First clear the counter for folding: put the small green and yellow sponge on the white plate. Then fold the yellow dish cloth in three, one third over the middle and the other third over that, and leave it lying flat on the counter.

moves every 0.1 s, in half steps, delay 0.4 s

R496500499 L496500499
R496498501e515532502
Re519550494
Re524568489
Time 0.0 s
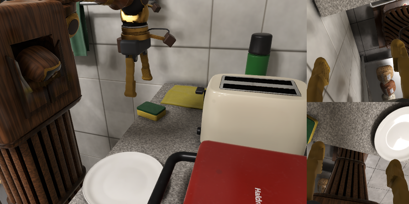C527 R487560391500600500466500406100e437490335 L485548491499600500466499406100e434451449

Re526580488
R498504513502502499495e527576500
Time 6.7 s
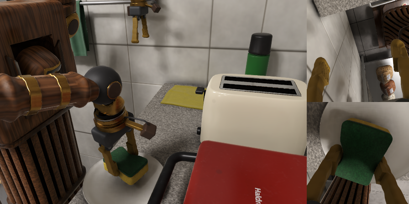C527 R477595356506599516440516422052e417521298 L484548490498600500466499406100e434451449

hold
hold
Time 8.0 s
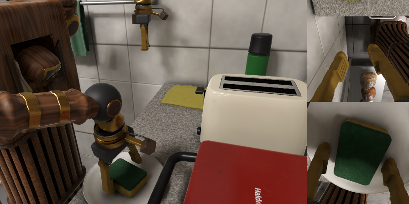C527 R477600354506599516440516422085e417523297 L489556483499600500494499400030e440455444

R455390489 L526560509499448498500
R445398483 L526562515500450500500
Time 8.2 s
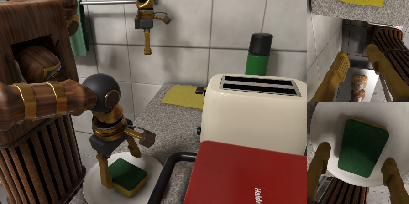C527 R477594354506598516440517422085e416521297 L492560481499600499508500400030e442457444

R441416485 L524562518502450499500
R448432487 L525562520502450499500
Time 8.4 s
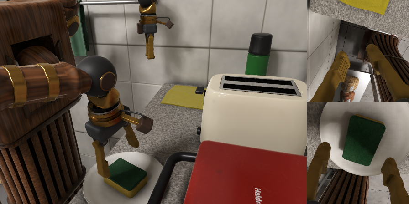C527 R475586353506598516440517422085e414517296 L494564480499600500522500402030e445458446

R464458492 L524562518501450498500
R480478496 L526564515499450498500
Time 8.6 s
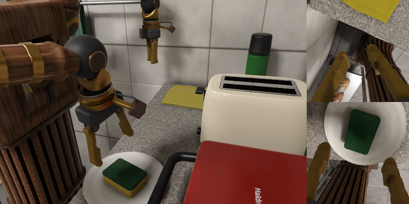C527 R472577352506598516440517422085e411513294 L496569480499600499536499407030e450460447

L527566513501450498500
L528570510499450498500e567584488
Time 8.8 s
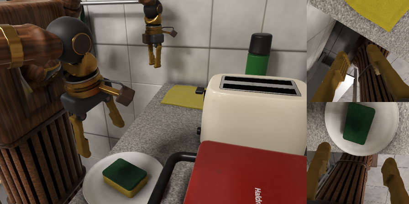C527 R469571351506598516440517422085e407510292 L498573481499600499545500411030e455463448

R496498501 L531572505501450498500e564590483
L532576501501450498500
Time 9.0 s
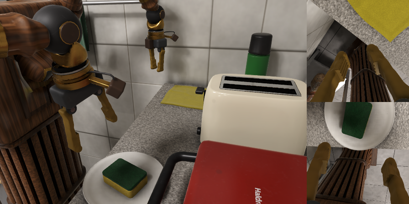C527 R465567350506598516440517422085e404508291 L501579483499600500560500420030e460467448

L532574496501452498500
L530568495499456498500
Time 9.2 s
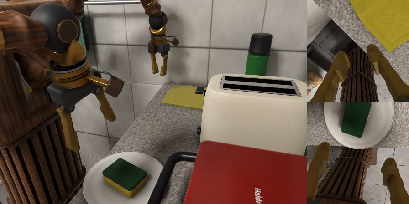C527 R465566350506599516440516422085e403508291 L503585484499600500570500429030e464471449

L520546496499468498500
L510526497
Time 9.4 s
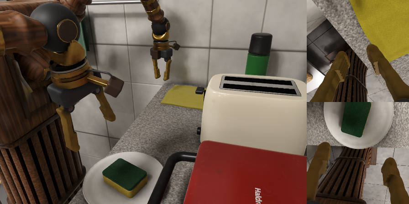C527 R465566350506599516440516422085e403507291 L506590484500600500579500439030e468476449

hold
hold
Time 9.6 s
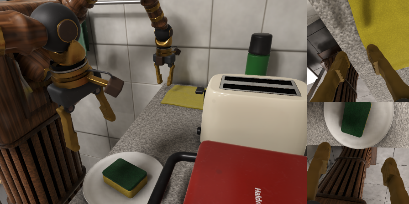C527 R465566350506599516440516422085e403507291 L508595484500600500585501447030e472481448

hold
hold
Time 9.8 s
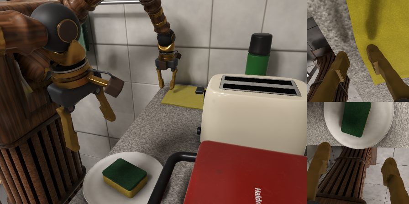C527 R465566350506599516440516422085e403507291 L510601483500600500591500458030e475486448

hold
hold
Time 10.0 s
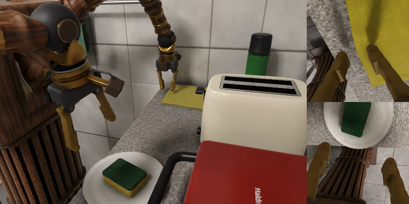C527 R465566350506599516440516422085e403507291 L511601483500600500592500460030e475487448

L495496504
hold
L495496504
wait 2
L497500503
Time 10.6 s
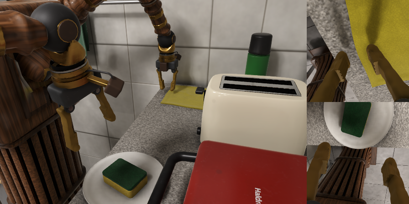C527 R465566350506599516440516422085e403507291 L511601483500600500591500460030e475487448

L496508499
L495518497
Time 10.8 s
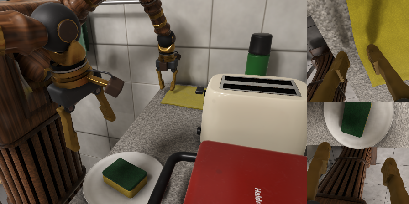C527 R465566350506599516440516422085e403507291 L511601483500600500591500460030e475486448

L495528497
L496530501500500500500
L496524501
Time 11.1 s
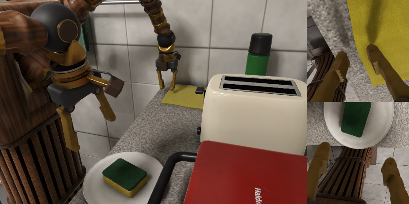C527 R465566350506599516440516422085e403507291 L510601483500600500591500460030e475486448

L496516501
L496510501
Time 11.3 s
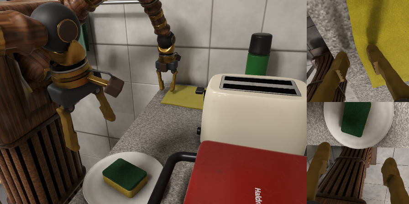C527 R465566350506599516440516422085e403507291 L510602483500600500591500460030e476487448

hold
hold
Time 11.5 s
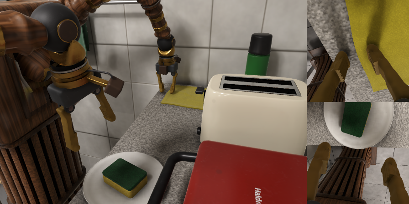C527 R465566350506599516440516422085e403507291 L510605483500600500592500460030e477488449

L494508502500500500470
L494506502
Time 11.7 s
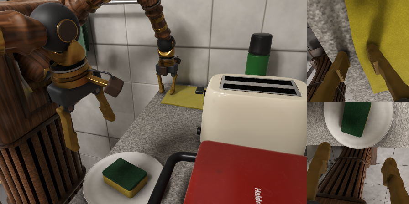C527 R464566350506599516440516422085e403507291 L510606483500600500591500460030e477489450

hold
hold
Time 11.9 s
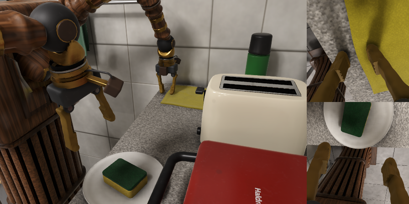C527 R464566350506599516440516422085e403507291 L510606483501600500591500460029e477489450

L495502504
hold
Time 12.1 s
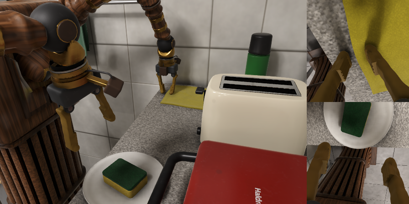C527 R464566350506599516440516422085e403507291 L511606482501600500591499459017e477489450

hold
hold
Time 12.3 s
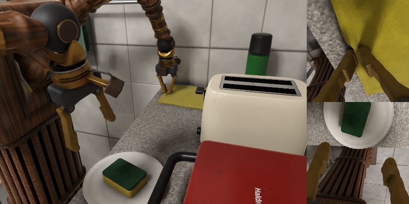C527 R464566350506599516440516422085e403508291 L510606483501600500591499459002e477489450

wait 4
L498496501
L507480496
L524462491499500502500
L548452479
L570452470
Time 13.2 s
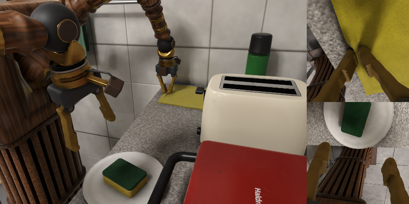C527 R464566350506599516440516422085e403507291 L510606483500600500591500459002e477489450

L585470464
L591490462
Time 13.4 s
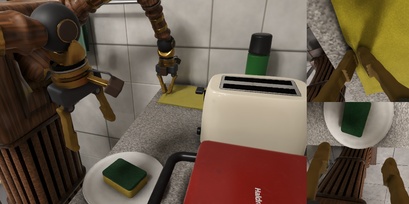C527 R465566350506599516440516422085e403508291 L511606482500600500591500460002e477489449

L576514467
L557530474e530582495
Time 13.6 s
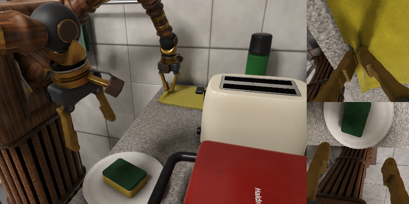C527 R465566350506599516440516422085e403507291 L513603482500600500591500459002e476488447

L531528486
hold
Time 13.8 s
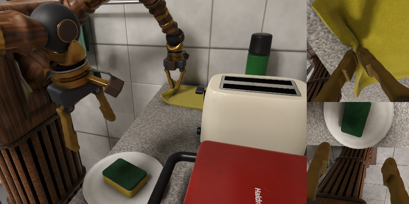C527 R464566350506599516440516422085e403507291 L519599479499600500591501459002e476490445

hold
hold
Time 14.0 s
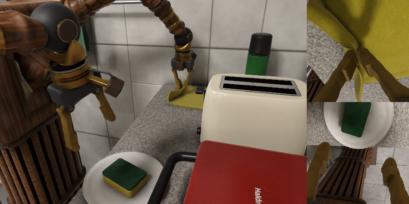C527 R465566350506599516440516422085e403507291 L526599476499600500591501459002e477494444

hold
hold
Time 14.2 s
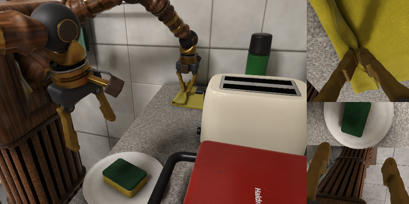C527 R465566350506599516440516422085e403507291 L531602473498600500591501459002e479498443

hold
hold
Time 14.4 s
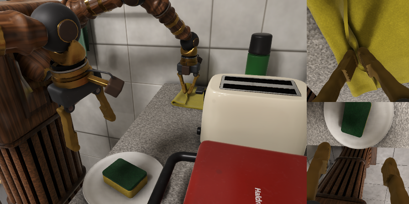C527 R465566350506599516440516422085e403507291 L532603473499600500591501459002e479499443

hold
hold
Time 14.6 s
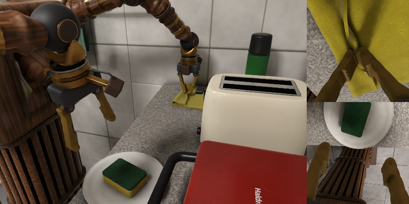C527 R465566350506599516440516422085e403507291 L532603473499600500591501459002e479499443

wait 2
L485498505
L476498509
L476498509
hold
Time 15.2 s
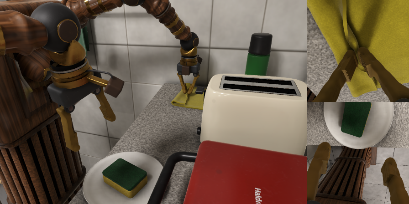C527 R465566350506599516440516422085e403507291 L532603473499600500591501459002e479499443

hold
hold
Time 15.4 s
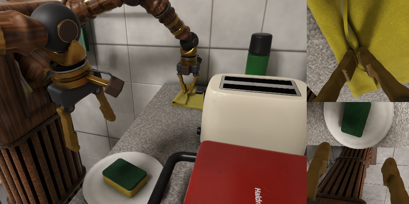C527 R465566350506599516440516422085e403507291 L531603473499600500591501459002e479499443

hold
hold
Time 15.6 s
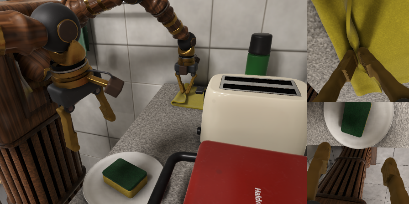C527 R464566350506599516440516422085e403507291 L529603474499600500591501459002e479497444

hold
hold
hold
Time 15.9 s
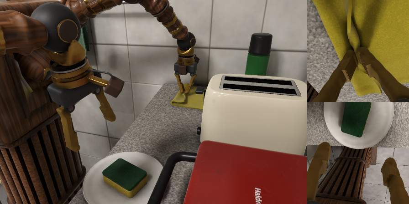C527 R465566350506599516440516422085e403507291 L529603474499600500591501459002e479497444

hold
hold
L496498501500500500511
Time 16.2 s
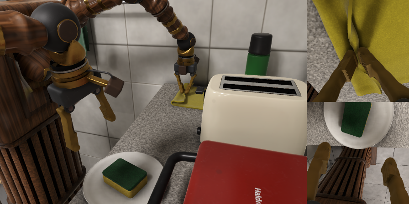C527 R465566350506599516440516422085e403507291 L529603474499600500591501459002e479497444

hold
hold
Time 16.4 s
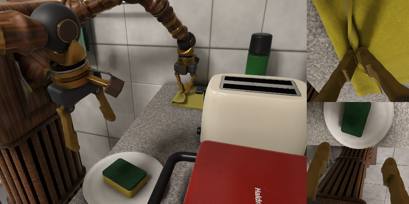C527 R465566350506599516440516422085e403507291 L529603474499600500591501459002e479497444

hold
L506488498
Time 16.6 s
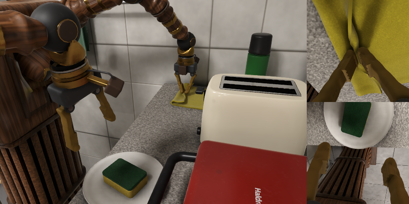C527 R465566350506599516440516422085e403507291 L529603474499600500591501459002e479497444

L520470492
L544462480
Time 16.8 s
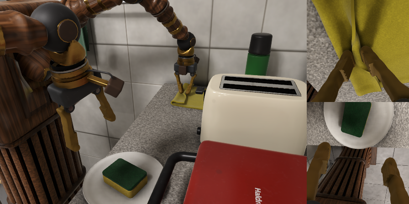C527 R465566350506599516440516422085e403507291 L529603474499600500591501459012e478497444

L567468471
L583482462
L590496460
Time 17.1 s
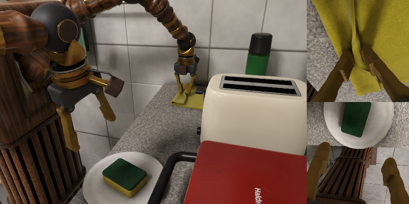C527 R465566350506599516440516422085e403507291 L529603474499600500591501459013e478497444

L585506462
L569516466
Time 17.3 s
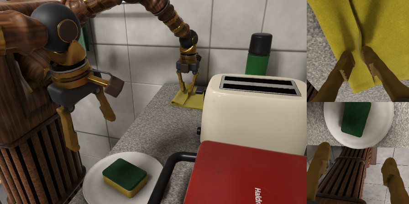C527 R465566350506599516440516422085e403507291 L532600473499600500591501459013e478497443

L547518477
L525514486
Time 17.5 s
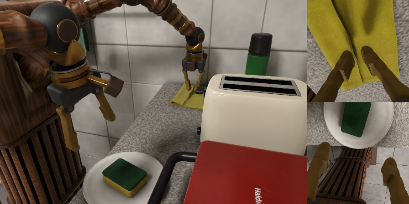C527 R464566350506599516440516422085e403507291 L538598470499600500591501459013e479499443

hold
hold
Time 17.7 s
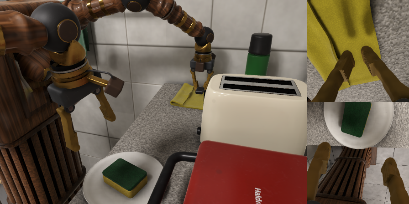C527 R465566350506599516440516422085e403507291 L544598468498600500591501459013e481504445

hold
hold
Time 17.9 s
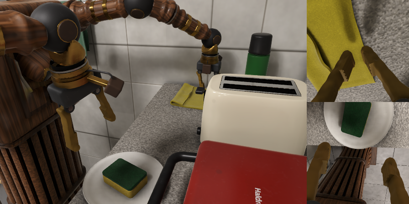C527 R465566350506599516440516422085e403507291 L551600464498600500591502459013e483509447

L494498502498500499517
L494506502
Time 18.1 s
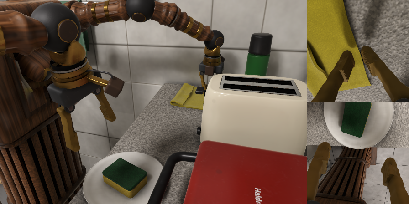C527 R465566350506599516440516422085e403507291 L553601464498600500591502459013e484511448

L494516502499500496500
L494526502
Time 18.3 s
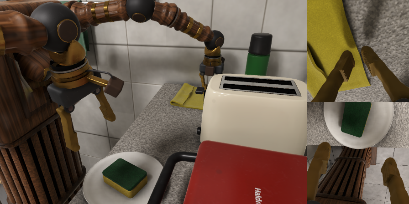C527 R465566350506599516440516422085e403507291 L553601464499600500591501459013e484511448

L494530502
L494524502
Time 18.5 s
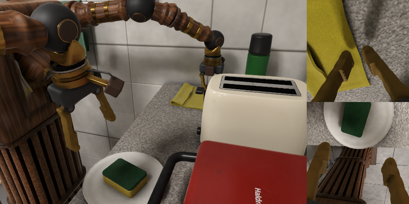C527 R465566350506599516440516422085e403507291 L553601464499600500591501459023e484511448

L492518502
L492512500
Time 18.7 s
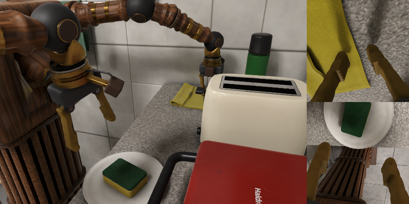C527 R465566350506599516440516422085e403507291 L553603464499600500591500459030e484512448

hold
L492510502
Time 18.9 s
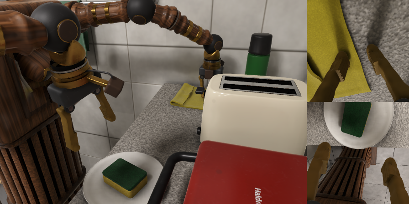C527 R465566350506599516440516422085e403507291 L553605464500600500591500459030e484513448

hold
hold
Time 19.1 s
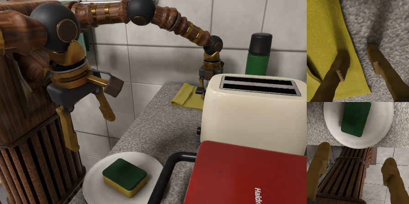C527 R464566350506599516440516422085e403507291 L553606464500600500591500459030e485514448

L492508502498498499470
hold
R499498502 L494506500
L496502499
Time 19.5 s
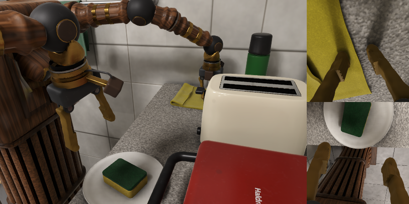C527 R464566350506599516440516422085e403507291 L553606464500600500591500459030e485514448

hold
L494502500
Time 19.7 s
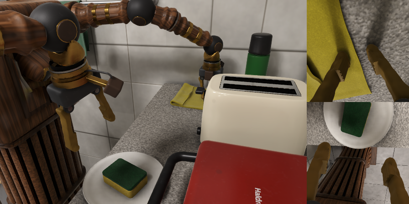C527 R464566350506599516440516422085e403507291 L553606464500600500591500459026e485514448

L494504500
hold
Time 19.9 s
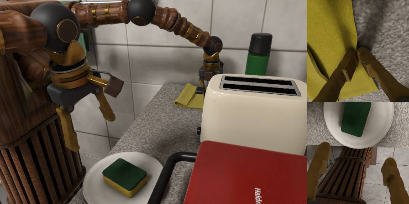C527 R464566350506599516440516422085e403507291 L553606464500600500592500460001e485514449

hold
hold
hold
